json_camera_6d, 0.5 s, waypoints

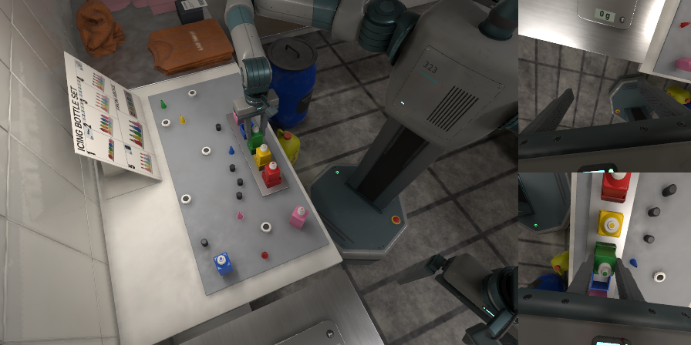R -12 -131 958, -2 49 87, -93 32 -20, 40. L 332 252 529, -2 49 87, -69 -64 35, 128. Base. Camera 876, 2 -49 -87
{"right": {"position": [-0.012, -0.131, 0.958], "rotation": [0.374, 0.810, -0.451, -0.927, 0.318, -0.198], "gripper": 0.040}, "left": {"position": [0.332, 0.252, 0.529], "rotation": [-0.725, 0.595, -0.346, -0.688, -0.638, 0.346], "gripper": 0.128}, "base": [0.000, 0.000, 0.000]}

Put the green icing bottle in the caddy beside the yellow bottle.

{"right": {"position": [-0.011, -0.125, 0.969], "rotation": [0.382, 0.807, -0.450, -0.924, 0.325, -0.203], "gripper": 0.031}, "left": {"position": [0.332, 0.251, 0.529], "rotation": [-0.725, 0.595, -0.347, -0.688, -0.638, 0.345], "gripper": 0.128}, "base": [0.000, 0.000, 0.000]}
